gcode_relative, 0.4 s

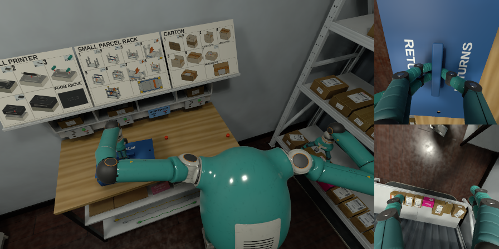R 199 -519 71, 0 0 -100, 87 50 0, 126, tips 0 -75 146, 12 74 147, -12 74 147. L 317 581 123, -2 0 -100, 99 10 -2, 12, tips 0 15 145, 12 -14 146, -12 -14 146. Base. Camera -365 265 1084, 67 -5 -74, -11 -99 -3

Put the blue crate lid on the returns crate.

T2 G91 G1 X-2.9 Y10.5 Z-4.5 A-0.2 B0.0 C0.6 S0.1
